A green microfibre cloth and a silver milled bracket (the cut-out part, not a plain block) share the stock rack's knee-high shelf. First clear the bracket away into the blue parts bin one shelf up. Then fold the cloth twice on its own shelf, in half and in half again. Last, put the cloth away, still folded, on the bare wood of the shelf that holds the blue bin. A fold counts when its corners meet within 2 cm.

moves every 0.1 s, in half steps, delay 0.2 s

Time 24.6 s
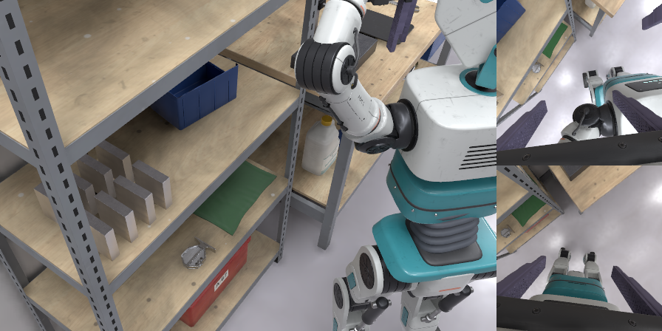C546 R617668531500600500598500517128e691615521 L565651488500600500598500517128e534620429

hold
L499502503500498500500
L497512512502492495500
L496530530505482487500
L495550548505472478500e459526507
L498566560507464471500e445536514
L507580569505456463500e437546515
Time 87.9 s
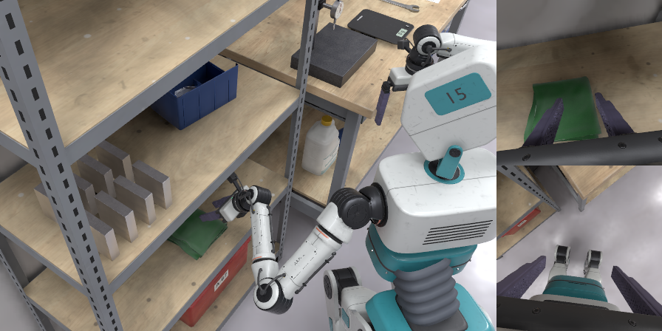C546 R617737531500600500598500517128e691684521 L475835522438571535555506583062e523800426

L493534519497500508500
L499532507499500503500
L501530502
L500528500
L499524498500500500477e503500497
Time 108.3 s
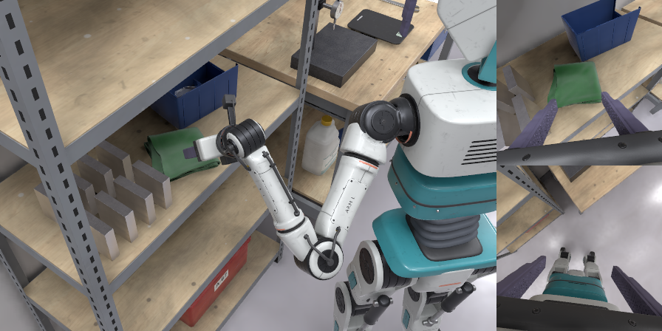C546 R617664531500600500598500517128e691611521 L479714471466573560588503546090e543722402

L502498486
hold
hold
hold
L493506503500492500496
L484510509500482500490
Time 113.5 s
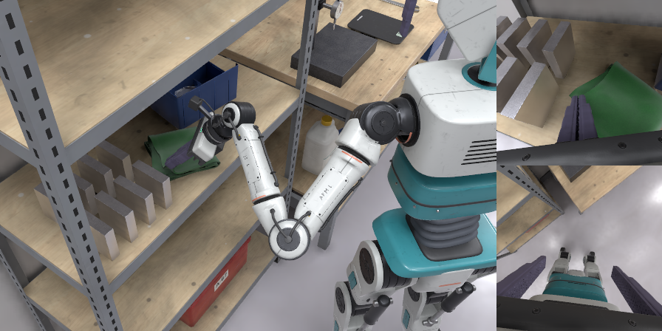C546 R617664531500600500598500517128e691611521 L455734480434574513519500598002e528720412

hold
L500500500
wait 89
L501496502
L502480510
L503462521500498500500
L503454525500494500500
L503450527500494500500
L499452527500494500500
L492458521500494500500
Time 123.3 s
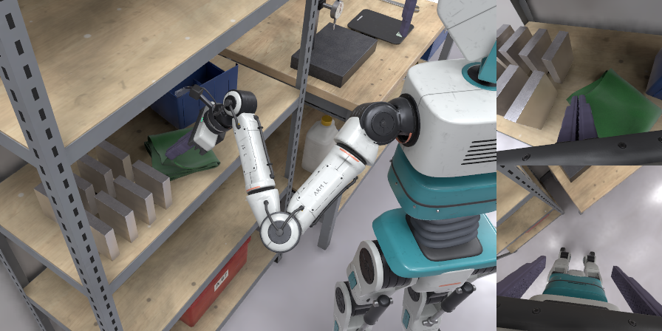C546 R617665531500600500598500517128e691611521 L455726485434574511517500599002e519716418

L484478509504494498500
L479498496508494499500e501500497
L480516485513496499500
L484530479513498501500
L487534480513498501500
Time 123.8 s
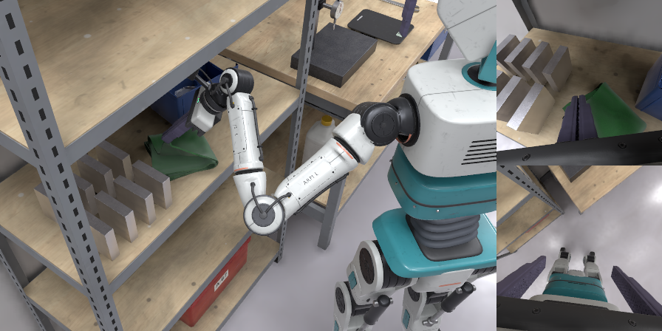C546 R617664531500600500598500517128e691611521 L452720487434574511511496599002e516714421

L490534483513500499500
L493534484514500498500
L493534484514500498500
L496532486513500499500
L498528490511500500500
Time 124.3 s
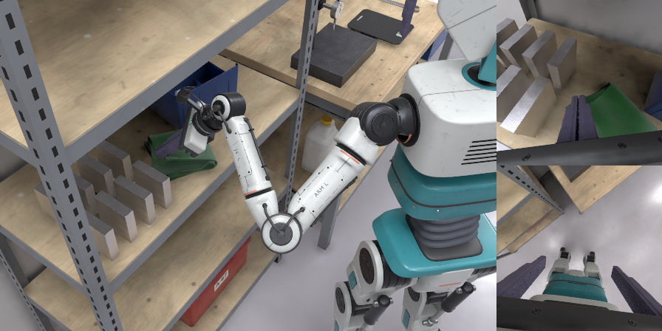C546 R617664531500600500598500517128e691611521 L449729482435573520511483598002e527724416

L499524492509498500500
L499520492506500499523
L500512496504500500500
hold
hold
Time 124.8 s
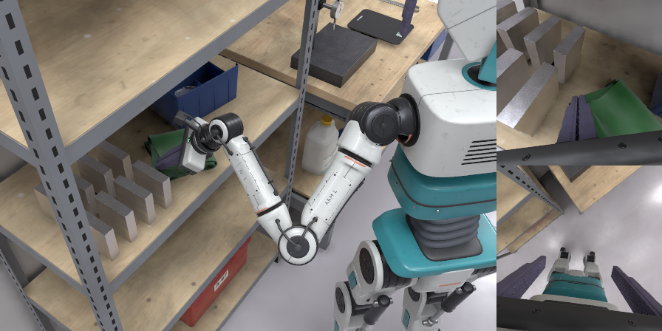C546 R617664531500600500598500517128e691611521 L448736479435572526511475596002e534728415

hold
hold
hold
L500490500496500500500e485486496
L500482500489500500500
L500478500487500501500
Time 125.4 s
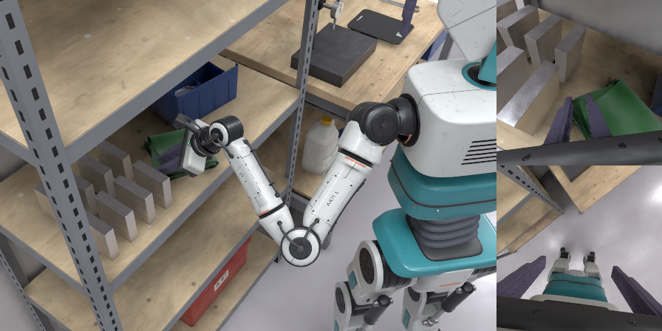C546 R617665531500600500598500517128e691611521 L448736479435571526510474596025e533727414

L503478501487500501505
L511480500486502502500
L522486499483504501512
L538492496483506501500
L548494494484508503507
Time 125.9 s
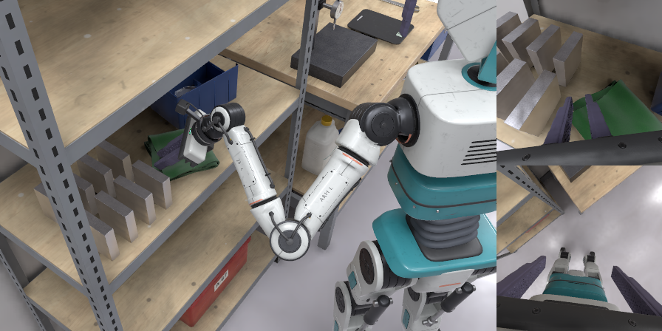C546 R617664531500600500598500517128e691612521 L450730479434573517512487598025e527722414

L545496493486508502500
L532498494489506500500
L516500497
L504500500
hold
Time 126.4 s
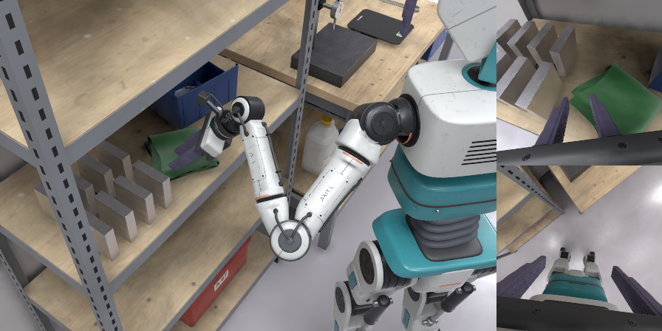C546 R617664531500600500598500517128e690612521 L460729478434574512518500598040e528721412

hold
L495500504497508499500
L492502510497518497500
L489502514498526495500e500490491
L487502515497530493500
L488502517495532494500
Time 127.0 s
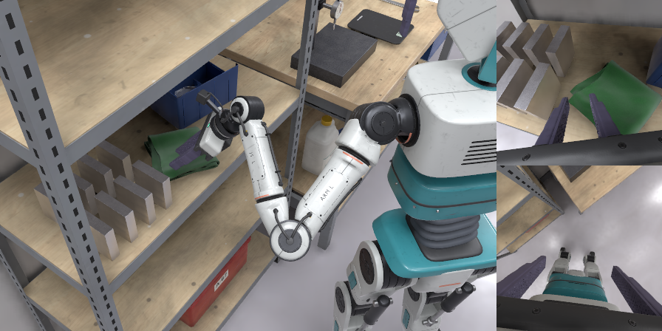C546 R617664531500600500598500517128e691611521 L459729480437575517526501596040e528719411

L488502517496534495500
L488502517496534495500
L487502515497534493500
L487504515497534493500
L488504517495534494497
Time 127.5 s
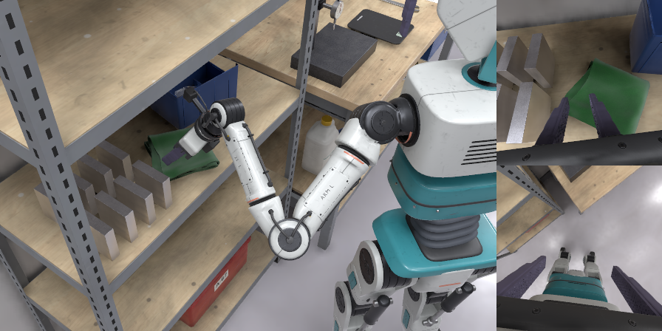C546 R617664531500600500598500517128e691611521 L456730484449580532555502584040e525717411

L488502517495534494500
L487502515495534494500
L489502514495534494500
L489502514496534495500
L490502511498532495500
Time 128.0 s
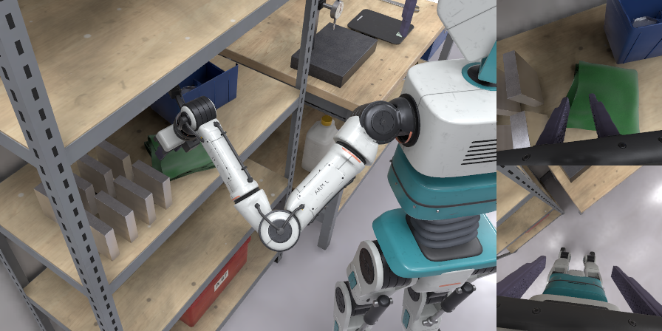C546 R617664531500600500598500517128e691611521 L452731488467585542579500561037e519711414

L492502510498528495500
L493502508497520497500
L494502505497514499500
L496500502499508498500
hold
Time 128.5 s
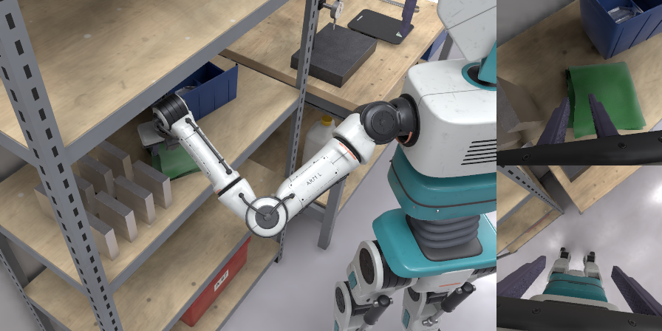C546 R617664531500600500598500517128e691611521 L450731491482587546592498539037e513707418

L500500500
hold
L501502502
L498516510
L496530520e500500500
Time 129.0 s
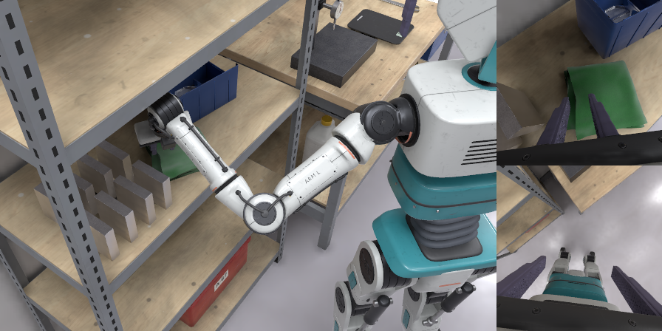C546 R617664531500600500598500517128e691611521 L449731491484587546593497537037e513707419

L496534520e499498498
L499530512
L500524504
L501520502500500500485
L505512502
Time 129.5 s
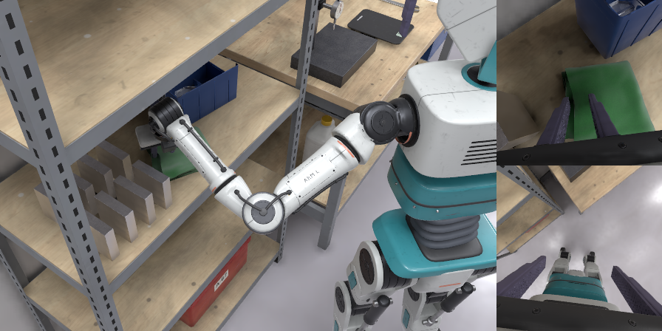C546 R617665531500600500598500517128e690612521 L449739495484587546593497537037e513707419

L511504504500500500473
L515500504
L515500504499500503490
L513500505497500503492
L511500504499500503495
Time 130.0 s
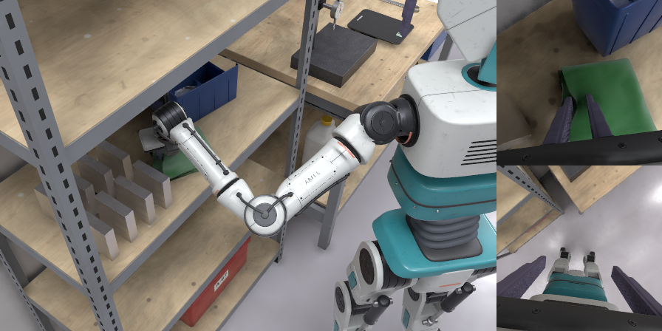C546 R617664531500600500598500517128e690612521 L451741496484587546593498537010e514709418

L505500502499500503495
L501500502501500502490
L499492503500500500495
L497484503
L495480504500500500494
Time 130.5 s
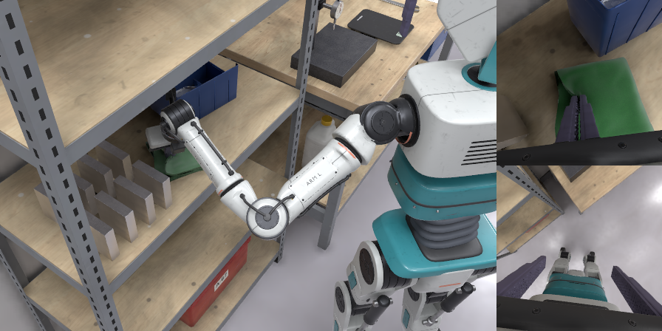C546 R617664531500600500598500517128e690612521 L453740497482587545593500537009e515709417

L495482504
L498488501
L500496500
hold
hold
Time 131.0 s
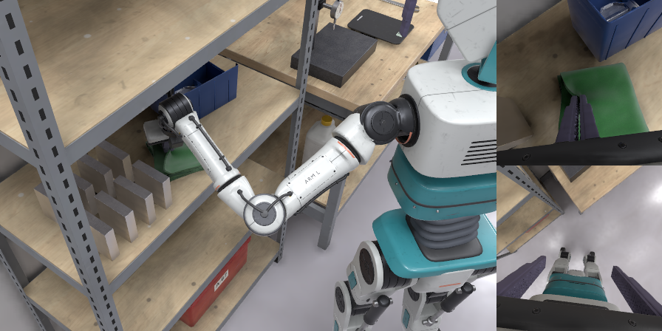C546 R617665531500600500598500517128e690612521 L452736497482587545593500537004e513708418

hold
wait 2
L493500508
L485502516
L487508515
L492512510500500500521
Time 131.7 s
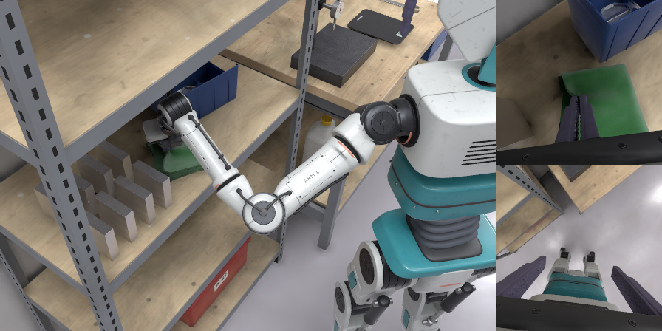C546 R617664531500600500598500517128e690612521 L451736499482587545593500537005e512707420

L494508505
hold
hold
hold
hold
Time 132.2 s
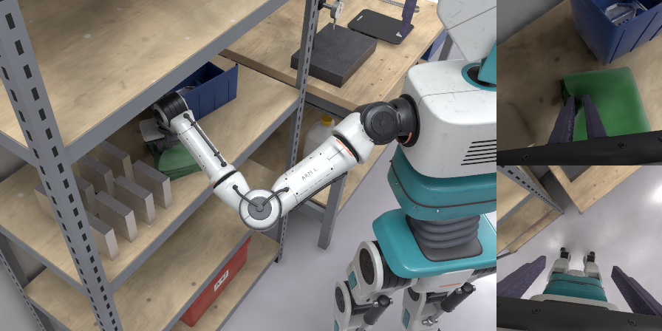C546 R617664531500600500598500517128e691612521 L449738500482587545593500537026e511707421

L499496498500500500503
L499482498
L500468496500500500504
L499466483
L499470470501500497503
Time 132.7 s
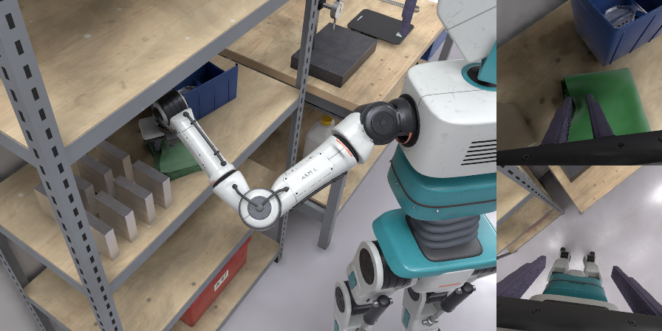C546 R617664531500600500598500517128e690612521 L449734500482587545593500537033e511706421

L501482462500500496500
L501492464500500496500
L501498478
hold
hold
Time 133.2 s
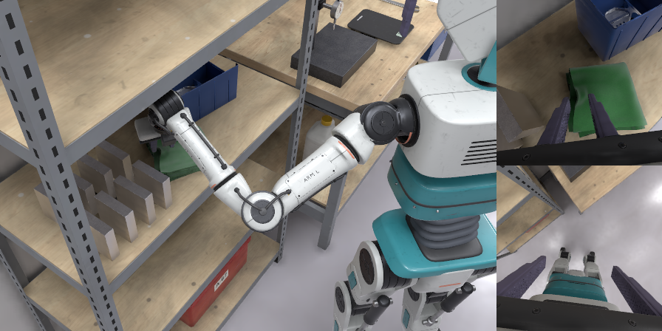C546 R617664531500600500598500517128e690612521 L449730492484587546593497537036e512706419

hold
L502500499501492502500
L504500498503482503500e515508484
L507500497505472502500
L509502496505466502500
L509502496506464504500
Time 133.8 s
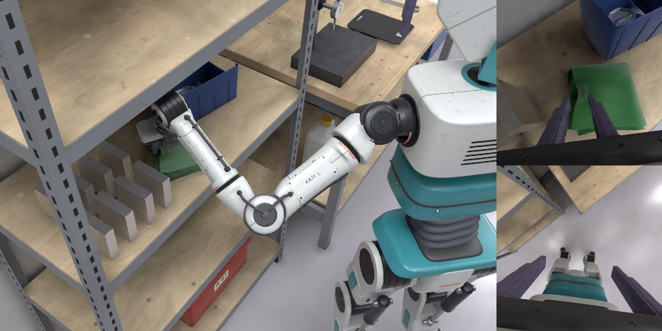C546 R617664531500600500598500517128e690611521 L450730491479587545589498546036e515708417

L509502496506464504500
L511502495505464502500
L510502493505464502500
L510502493505464502500
L510502493506464504500
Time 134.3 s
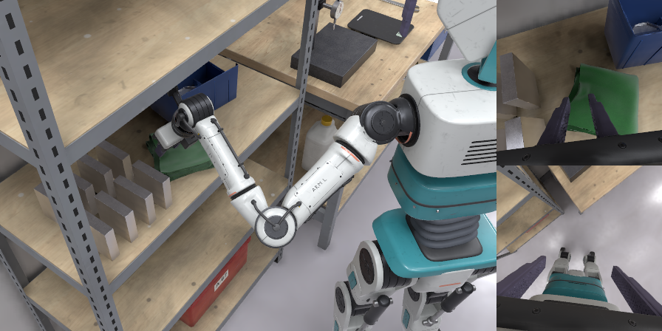C546 R617664531500600500598500517128e690611521 L453730490461583539568497573036e520713414

L512504492504464505500
L512502492503462503500
L511502495505462502500e497500503
L511502495505464502500e497500503
L512502492505464502500e496502506
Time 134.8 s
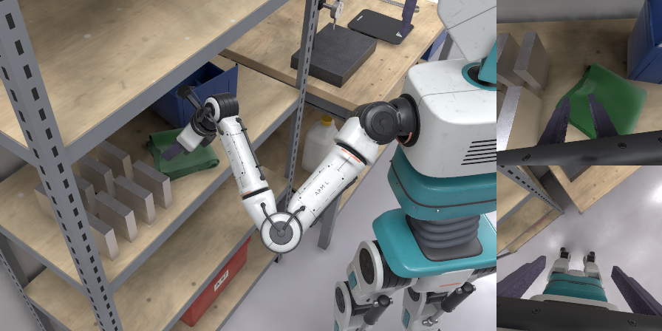C546 R617664531500600500598500517128e690611521 L456731488446580526539496592036e522716414

L514502492506464504500e493502510
L514502492506464504500
R500500500 L512502492505464502497
L512502492505466502497
L512502492503470503500
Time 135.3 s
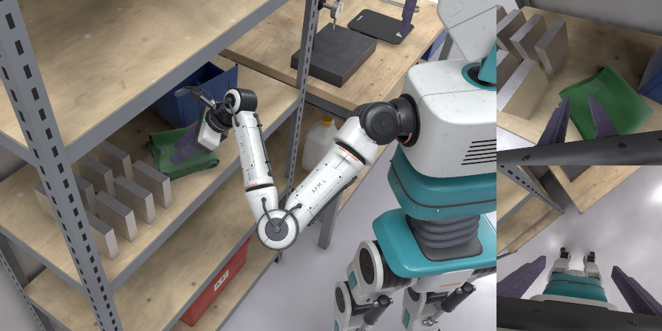C546 R617665531500600500598500517128e691612521 L459732486437577511506491599036e520716417

L510502493503476501497
L506500495503484501500
L503500497501492502500
hold
hold
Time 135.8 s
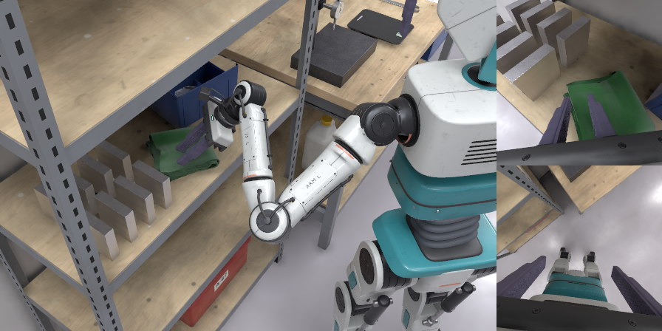C546 R617665531500600500598500517128e691611521 L462732484435576499483487598033e518716420

L488516497502500499500
L476528495
L478532495502500499500e513504485
L488530497
L496526500
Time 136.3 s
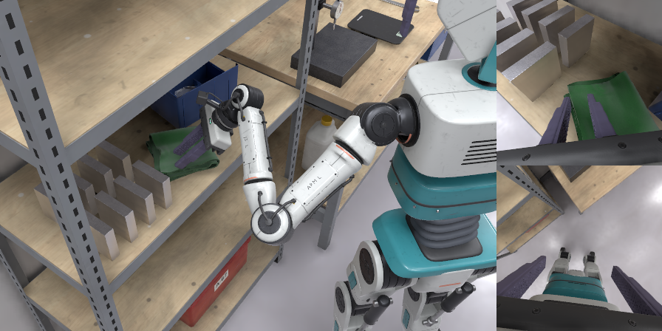C546 R617665531500600500598500517128e691611521 L458736484435576499483487598033e520717418

L499520503501500502487
L500512504503500501500
L498504510504500500490
L498500514504500500500
L498498514504500500490
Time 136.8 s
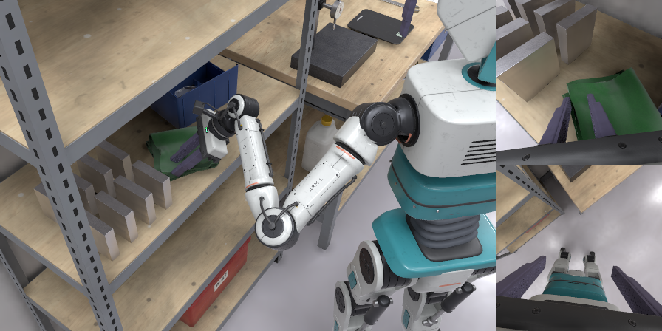C546 R617665531500600500598500517128e691611521 L457741484434575500483485597033e521719418

L499498512503500501490
L500498509500500500490
L500498504500502500490
L499498503
L500490500500500500493
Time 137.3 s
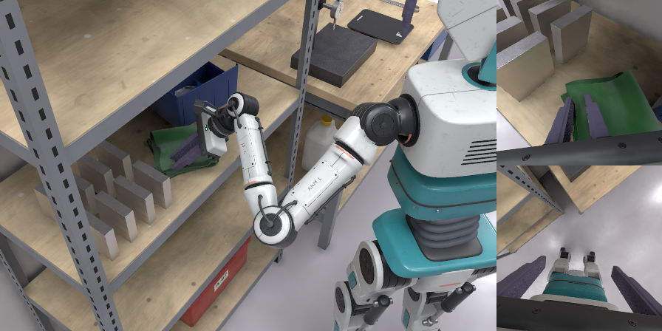C546 R617665531500600500598500517128e691611521 L457740487434575501483483597014e520719419

L502482499500500500493
L504480500500500500493
L503480501500500500495
L500488500
hold
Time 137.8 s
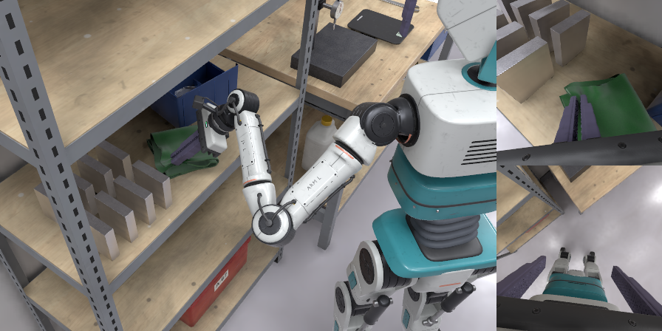C546 R617665531500600500598500517128e691611521 L457737487434575502483483597006e519718420

hold
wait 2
L512500497e502496495
L520500495e505498491
L518506496
L512512497500500500522
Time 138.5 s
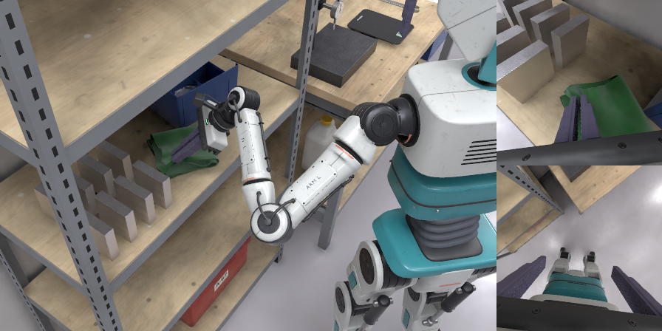C546 R617665531500600500598500517128e691611521 L459736487434575502483483597006e519718419

L506510499
hold
hold
hold
hold
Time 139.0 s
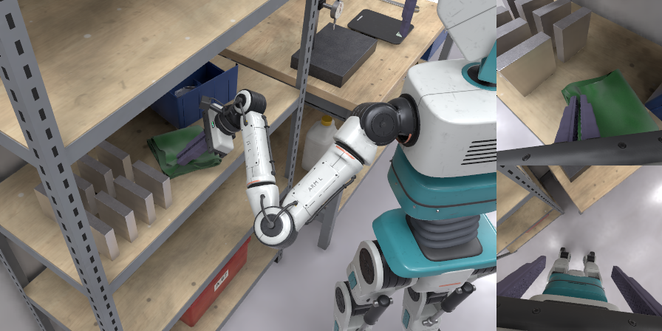C546 R617665531500600500598500517128e691611521 L461738486434575502483483597011e521719418

L500498500
L500482500496500500500
L502466499491500500506
L505462496490504498500
L507464492490510498505
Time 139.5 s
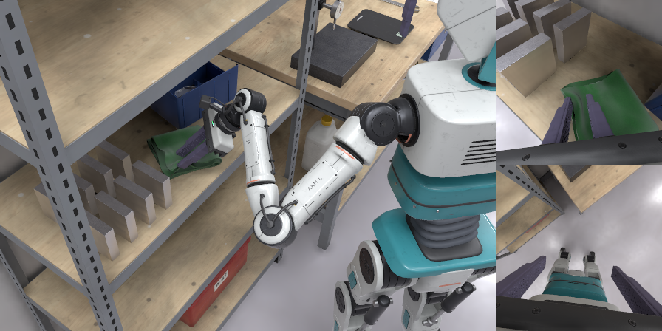C546 R617665531500600500598500517128e691611521 L461735486434575501483485597034e518717420

L513472485494520501500
L517478479496528502506
L522482475496532502500e544514456
L523480474495534504506e549512454
L523480474495534504500
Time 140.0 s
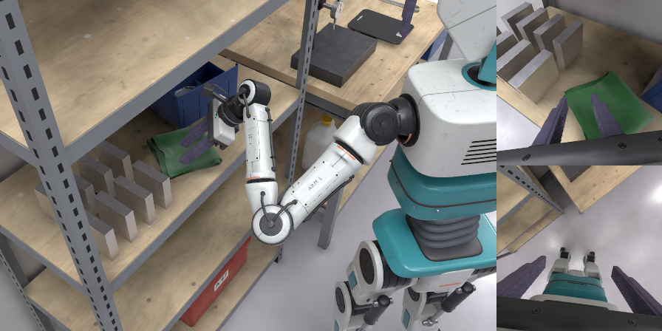C546 R617665531500600500598500517128e691611521 L465727483435576507500491600045e523718415

L525480473496536502506
L525480473496536502500
L525480473495534502506
L525480473495534502500
L525482473495536502505
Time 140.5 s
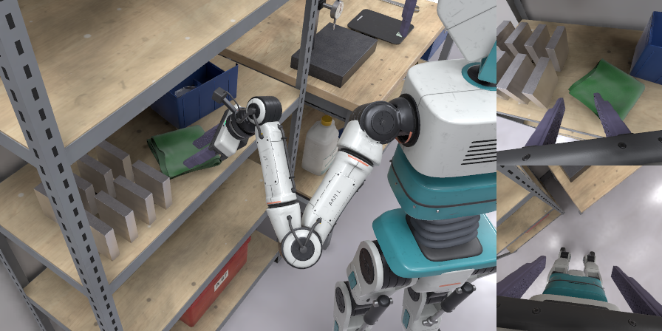C546 R617665531500600500598500517128e691611521 L472721475438574526534495594063e536722406

L523482474497534503500
L522484477497530503500
L517488484496522502500
L510492489498514501500
L504496494
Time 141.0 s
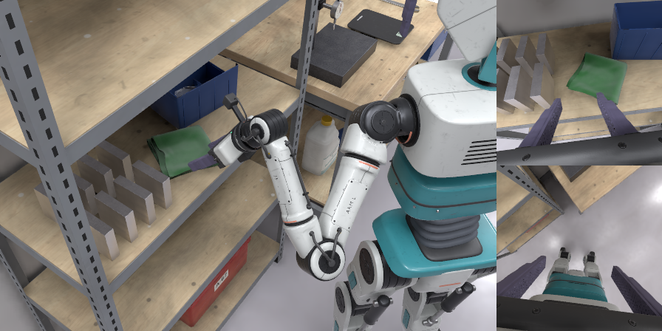C546 R617665531500600500598500517128e691611521 L478716469447574541561500579068e545723403

L501500497500502500503
hold
L500500500
hold
hold
